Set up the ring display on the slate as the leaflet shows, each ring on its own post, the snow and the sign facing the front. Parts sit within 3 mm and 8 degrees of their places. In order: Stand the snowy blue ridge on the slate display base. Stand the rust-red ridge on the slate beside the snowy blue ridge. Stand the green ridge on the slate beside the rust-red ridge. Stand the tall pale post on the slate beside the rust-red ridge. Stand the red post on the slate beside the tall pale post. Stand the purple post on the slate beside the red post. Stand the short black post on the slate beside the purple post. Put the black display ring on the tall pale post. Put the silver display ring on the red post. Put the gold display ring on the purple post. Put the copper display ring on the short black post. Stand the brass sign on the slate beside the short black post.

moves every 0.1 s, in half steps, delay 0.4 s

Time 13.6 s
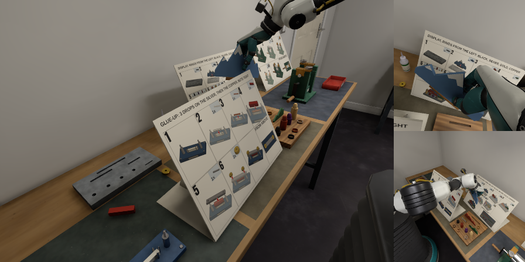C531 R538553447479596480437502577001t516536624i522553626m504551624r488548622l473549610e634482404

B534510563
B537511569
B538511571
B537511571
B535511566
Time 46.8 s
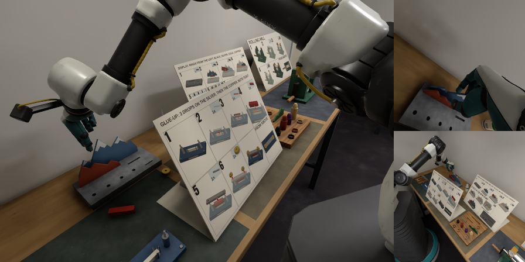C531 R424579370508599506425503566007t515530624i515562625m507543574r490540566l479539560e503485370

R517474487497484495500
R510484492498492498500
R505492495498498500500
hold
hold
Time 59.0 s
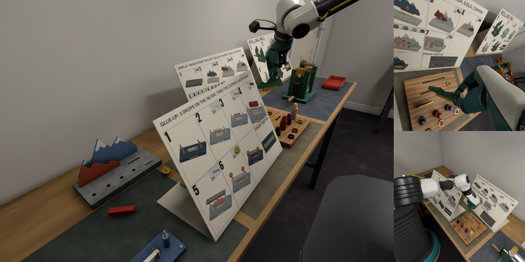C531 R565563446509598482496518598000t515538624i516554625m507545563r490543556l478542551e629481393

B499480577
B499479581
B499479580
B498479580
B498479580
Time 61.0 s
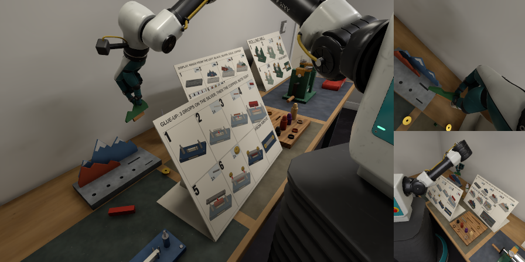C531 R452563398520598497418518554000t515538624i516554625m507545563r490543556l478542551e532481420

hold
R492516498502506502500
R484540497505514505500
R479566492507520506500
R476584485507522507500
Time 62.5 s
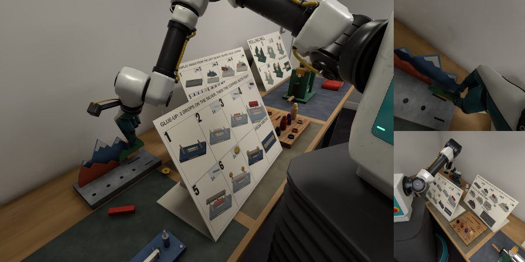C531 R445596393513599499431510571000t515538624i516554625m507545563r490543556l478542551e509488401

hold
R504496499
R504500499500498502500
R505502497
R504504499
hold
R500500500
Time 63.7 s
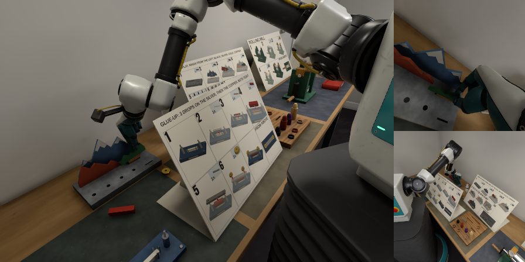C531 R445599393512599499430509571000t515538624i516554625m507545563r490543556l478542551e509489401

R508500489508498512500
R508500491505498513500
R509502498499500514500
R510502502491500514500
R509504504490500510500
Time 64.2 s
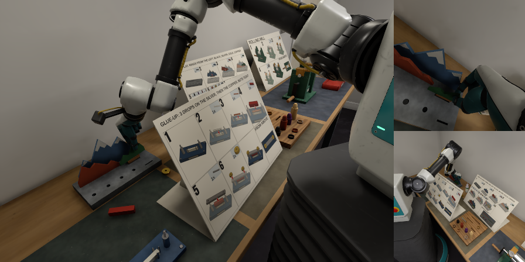C531 R445599393509600502429505570000t515538624i516554625m507545563r490543556l478542551e508490401

R507504504495500505500
R504502499
R505502497
R502504498
R502504500
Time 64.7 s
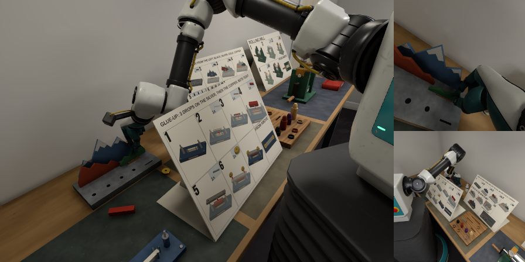C531 R446601393498600500429499570000t515538624i516554625m507545563r490543556l478542551e511494409

hold
hold
Rt502510497i501491497
Rt501504499i501497499
Rt500499500i500501500
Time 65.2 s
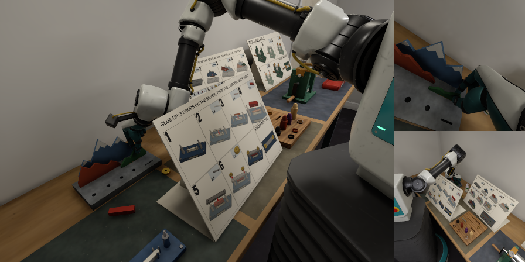C531 R447603393497600499429499570000t515538624i516554625m507545563r490543556l478542551e511495409

Rt500497500i500503500
Rt500496500i499503500
hold
Rt500499500i500502500m500500502r500499502l500499501
Ri500502500r500498504l500499503
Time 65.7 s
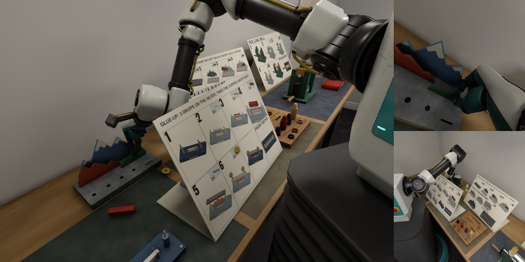C531 R447603393497600499429499570000t515538624i516555625m507545563r490543556l478542551e511495409

Rt500499500m500499507r500499503l501497504
R505492497m500499504r500499506l500499504
R505486495i500501500r500499505
R505476497m500499504r500500504l500500502
R504468499r500500502l501500502
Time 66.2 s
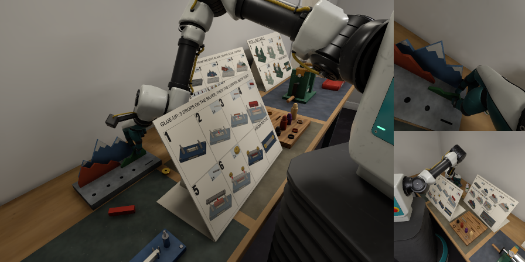C531 R447603393497600499429499570002t515534624i516558625m507545565r490542558l478541552e511495409

R502464498r500500502
R502464498m500500502l500500502
R502474498m500501502
Rr500500501l500500501
hold
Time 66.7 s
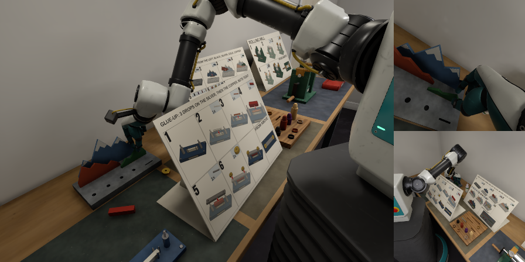C531 R447599393497600499429498570003t515533624i516560625m507543572r490541564l478540557e513493411

hold
R502474498l501499501
R505446497498498500500t500494500i499507500
R511416498498496500500t500487500i499513500
R518398502498494498500
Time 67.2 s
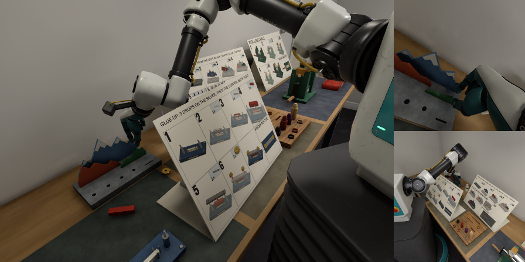C531 R447594393497600499429499570004t515533624i516560625m507543574r490540566l478540559e515491412

R518390510501488496500
R515392517502484498500
R503408527504488501500
R493428535505494503500
R489448534505498505500
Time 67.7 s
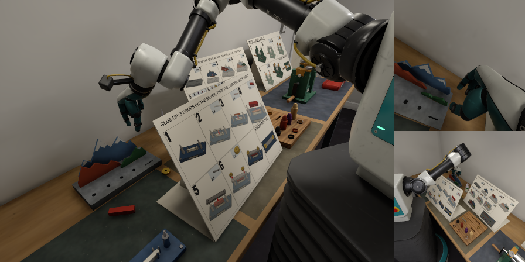C531 R449577393498600498426500568021t515522624i515572625m507544574r490540566l479539560e524488419

R491466525
R493482513
hold
R501496496502500500500
R503496496
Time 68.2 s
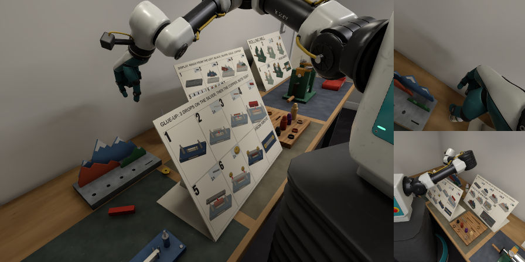C531 R448557402496600501421496562023t515520624i515573625m507544574r490540566l479539560e538493430

hold
hold
B500501498
B499502491
B498505482
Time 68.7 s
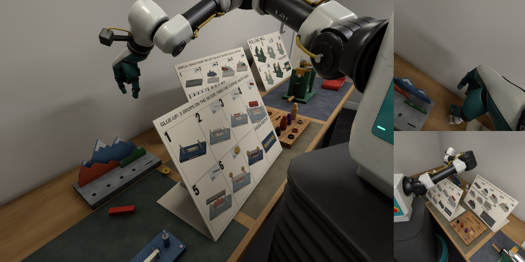C531 R448557402496600502422496562023t515520624i515573625m507544574r490540566l479539560e538493430

B498508472
B497510463
B496512454
R502496498 B496514446
B496517439
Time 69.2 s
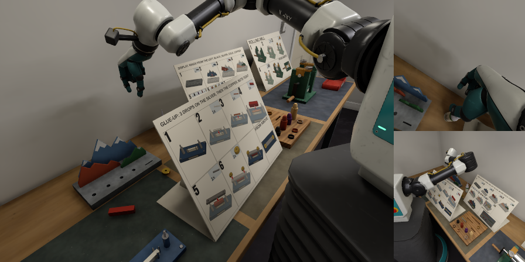C531 R452557407496600502424496565023t515520624i515573625m507544574r490540566l479539560e541493431

B495518433
B494519429
B494520424
B495521422
B495522420
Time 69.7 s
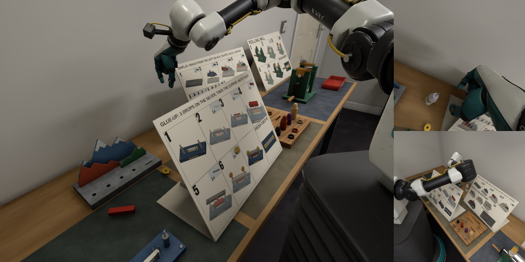C531 R479557428496600503440496580023t515520624i515573625m507544574r490540566l479539560e573493431

B494522419
B494521421
B494521424
B495520427
B495519431
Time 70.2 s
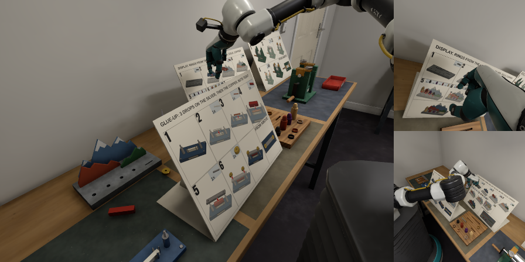C531 R517557444497600503464496593023t515520624i515573625m507544574r490540566l479539560e605493424

B495517437
B496515444
B497513451
B497511459
B497508469
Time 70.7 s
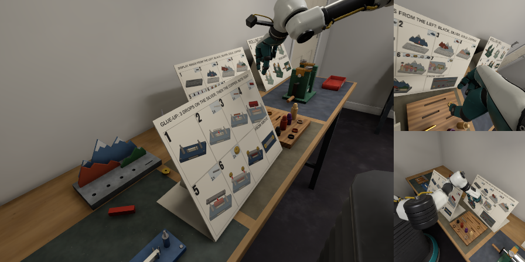C531 R560557449498600504491496600023t515520624i515573625m507544574r490540566l479539560e639493406

B498506477
B499504486
hold
hold
hold
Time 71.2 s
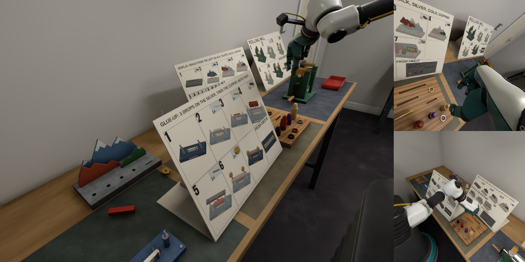C531 R584557447499600504507496600023t515520624i515573625m507544574r490540566l479539560e657493390

hold
hold
R502516502500498500500
R506538509
R513564517498496502500
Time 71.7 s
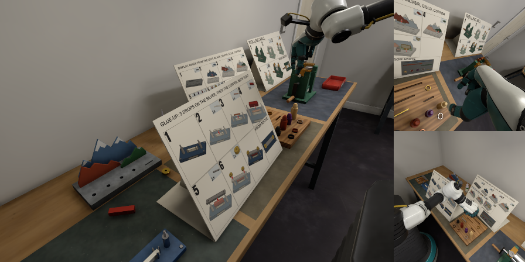C531 R587557447499600504509496600023t515520624i515573625m507544574r490540566l479539560e659493388

R516576520496494501500
R523586517496494499500
R528584512498496498500
R527574506498498498500
R524560503498498500500
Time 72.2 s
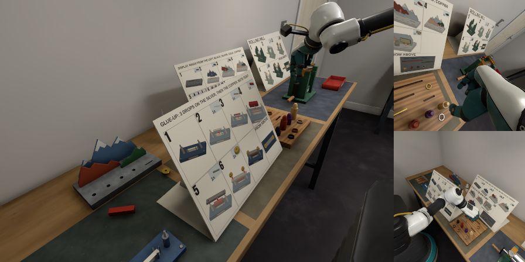C531 R588567450498600503506497600023t515520624i515573625m507544574r490540566l479539560e661500390

R516544501
R510530500
R504514499500500498500
R500504498
hold
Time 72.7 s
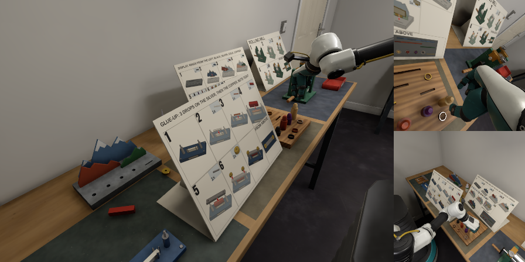C531 R596587453499600500503500600023t515520624i515573625m507544574r490540566l479539560e666519390

hold
hold
R498512498
R496528499
R496534499
R498530498
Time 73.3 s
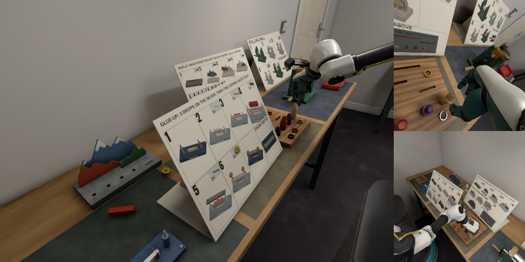C531 R596590453500600500503500600023t515520624i515573625m507544574r490540566l479539560e666519391

R498522498
R498516498
hold
R501500496
hold
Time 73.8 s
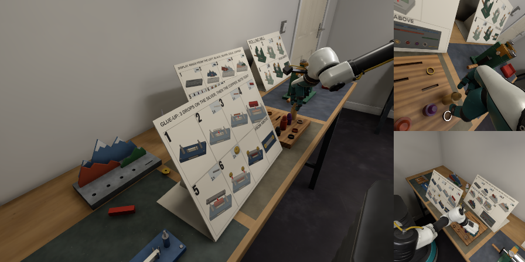C531 R596596453500600500503500600023t515520624i515573625m507544574r490540566l479539560e661514393

Rt500505500i500495500
hold
Rt500505500i500495500
Rt500504500i500495500
Rt500503500i500495500
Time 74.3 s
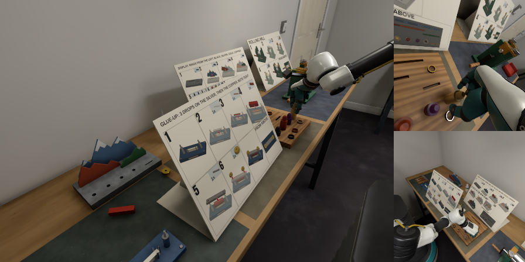C531 R596599453500600500503500600023t515520624i515573625m507544574r490540566l479539560e660513393

Rt500503500i500495500
Rt500504500i501494500
Rt500502500i500497499
Rt500506499i501493498m500500498r500500498l500500499
R498498498t500510497i501490496m500500497r500500497l500500497
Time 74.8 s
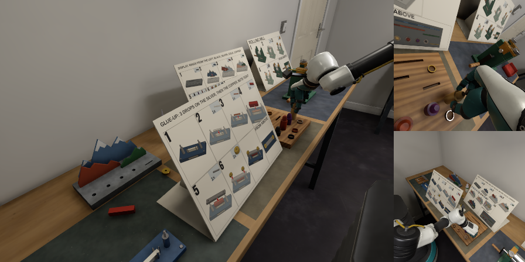C531 R596599453500600500503500600012t515527624i515565626m507544574r490540566l479539560e660513393

R498496498i501491497m500500497l501500497
R500490498t501511497i501490497m500500497r500500497
R500484498m500500497r500500497l501501497
R498482498m500500497
R498480498m500500497r500500497l500500498
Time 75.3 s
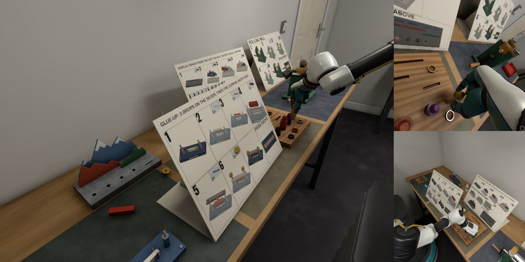C531 R596599453500600500503500600010t515528624i515563625m507544572r490540564l479539558e660513393

R498480498m500500497r500500497l500500498
R500482498
R500486498m500500497r500501497l500501498
hold
R498494498
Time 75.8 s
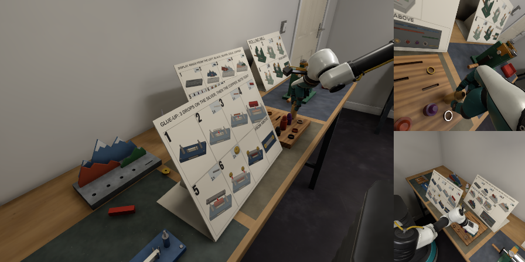C531 R596596453500600500503500600010t515528624i515563625m507544568r490540561l479540554e662514392

Rm500501498r499501499l500501499
hold
hold
R492478500502496500500r500502499
R481458502504492503500
R465442503505484503500
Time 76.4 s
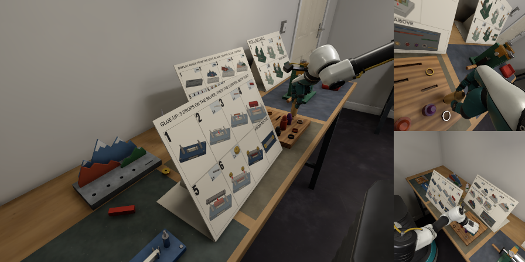C531 R596594453500600500503500600011t515528624i515563625m507545564r490541557l479541551e663515392

R448432504509478504500
R436426503511472506500
R431428500511470508500
R429428496508470510500
R432432492508474510500
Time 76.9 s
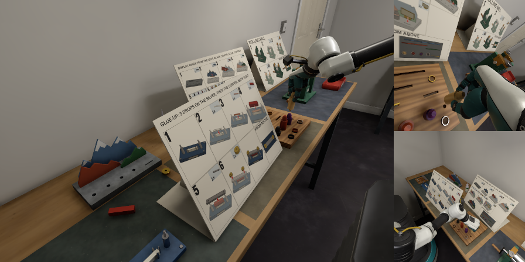C531 R591586454499600503495497600011t515528624i515563625m507545563r490543556l478541551e663514392

R441440490506478511500
R451450488504482511500
R466460489502486509500
R477472491503490507500
R487484493
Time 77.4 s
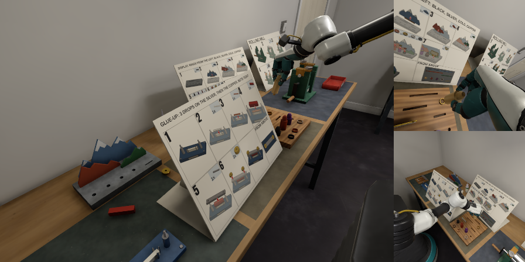C531 R572567454489599510470487594011t515528624i515563625m507545563r490543556l478541551e655497391

hold
R498496498
hold
hold
Rt502511498 B501500502
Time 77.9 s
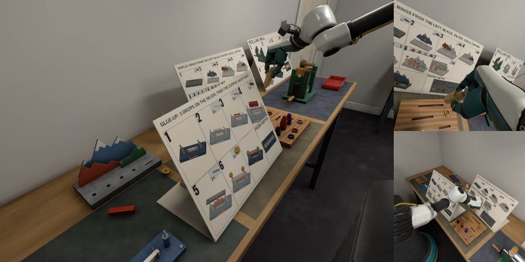C531 R566561453484598510463484592011t515528624i515563625m507545563r490543556l478541551e654494391

B502502510
B505503522
B508504534
B510506545
B512508554
B513509562
B515510569
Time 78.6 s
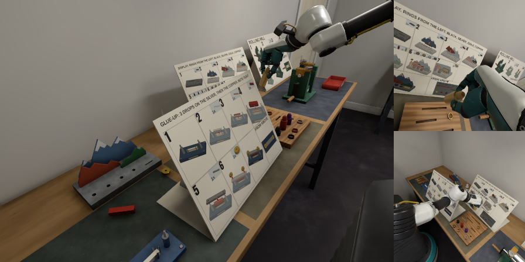C531 R560561451483598510461484590011t515528624i515563625m507545563r490543556l478541551e649494393

B516511574
B516511575
B516512578
R501496496 B516511576
B516511573
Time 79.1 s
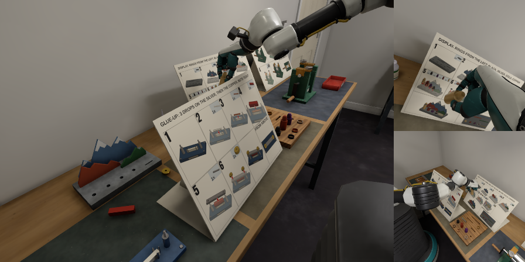C531 R516561440481598506442484580011t516528624i515563625m507545563r490543556l478541551e616494402

B515510569
B514509563
B512508555
B510506545
B508505536
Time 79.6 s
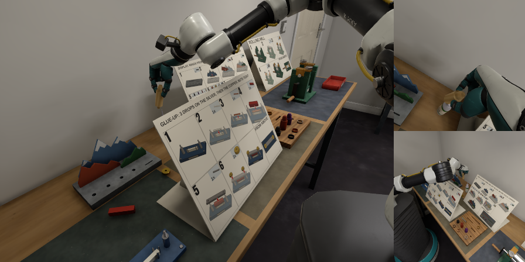C531 R464561411481598500422484560011t516528625i515563625m507545563r490543556l478541551e571494402

B505503525
B502502512
hold
hold
hold
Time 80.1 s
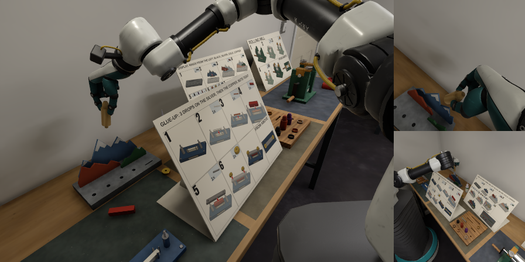C531 R432561381481598496411484543011t516528625i515563625m507545563r490543556l478541551e539494395

hold
hold
hold
hold
R501498494
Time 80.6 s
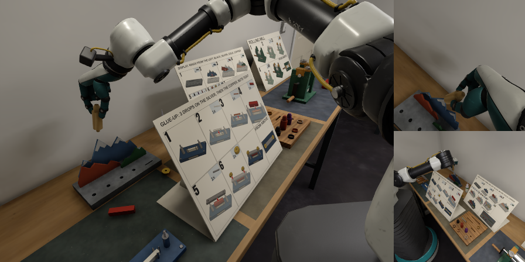C531 R431561380481598496411484542011t516528625i515563625m507545563r490543556l478541551e538494395

R494506480498494502500
R485516464498488502500
R474534448500484498500
R468550434504480493500
R471564429507476487500
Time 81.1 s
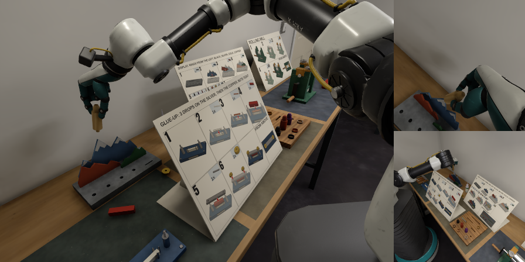C531 R431561379481598496411484542011t516528625i515563625m507545563r490543556l478541551e537494394

R482572429507474483500
R495574436507476483500
R505574444507480485500
R511564457506484489500
R512552472504490491500
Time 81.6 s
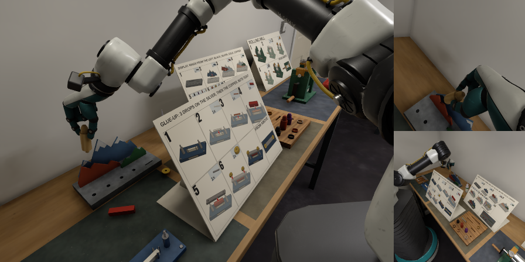C531 R425572366486599495405488527011t516528625i515563625m507545563r490543556l478541551e522486383

R507538485
R503528495
R502514498
hold
hold
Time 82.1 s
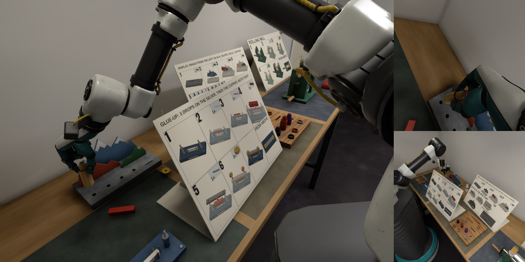C531 R426592354500600500401500511011t516528625i515563625m507545563r490543556l478541551e506488371

hold
hold
Rt500511497i501490498
R503500496502498498500
R503504496
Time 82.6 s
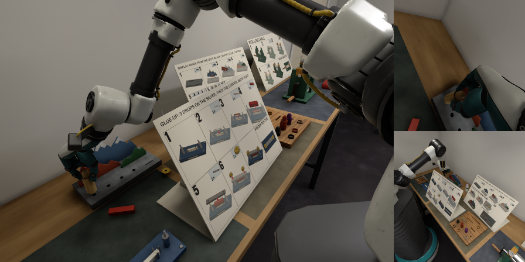C531 R426595353500600500401500511011t516528625i515563625m507545563r490543556l478541551e505490371

R501504496
R500502498
R502500498
R502500498
R502500498
R502502498
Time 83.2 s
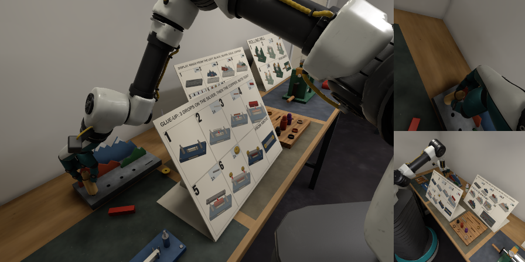C531 R426596353501600501401501510010t515529624i515564626m507545563r490543556l478541551e504490370

R502502498
R502502498
R502504498
R502504498
R502502498
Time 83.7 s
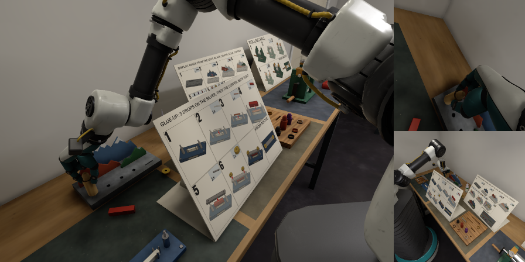C531 R426597353501600501401501510010t515529624i515564626m507545563r490543556l478541551e503491370

hold
hold
Rt501505499i501494499
Rt500499500i500499500
Rt500498500i500502500
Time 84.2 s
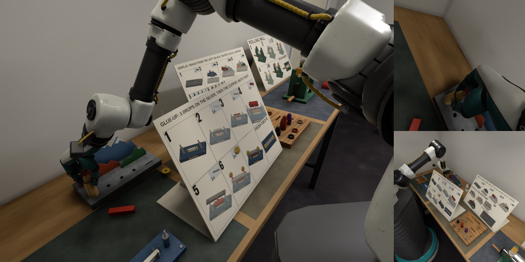C531 R426599353501600501401501510010t515529624i515564626m507545563r490543556l478541551e502492369

Rt500496500i500504500
Rt500495500i500507499m500500502r500499502l500499501
Ri500505499m500497504r500496504l501497503
Rt500499500m499498508r500499505l500498505
Ri500499500m499499507r500499503
R502494498i500499500m499501506r500501505l500500502
